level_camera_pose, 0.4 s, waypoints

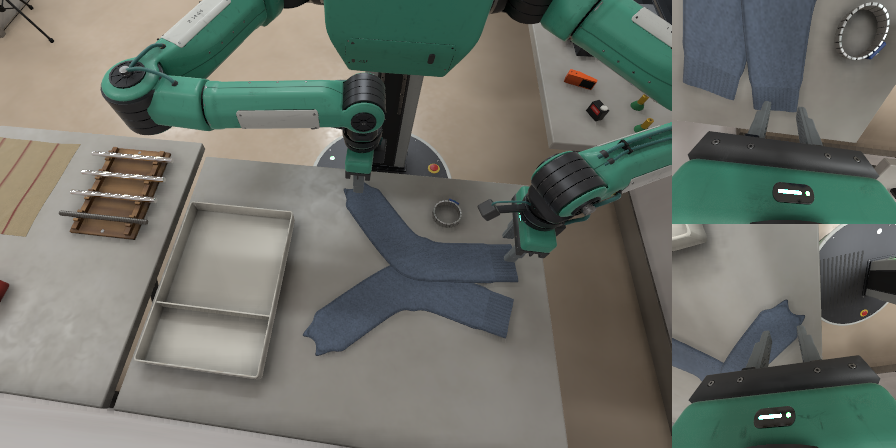R 31 647 451, 0 100 0, 15 0 99, 38. L 315 658 297, 0 100 0, 15 0 99, 38. Base. Camera 1514, -3 88 47, 100 3 0
R508662363500600500515500599038 L579665324500600500515500599038 B500500500

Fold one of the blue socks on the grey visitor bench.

R508668363500600500536500593036 L579669325500600500536500593036
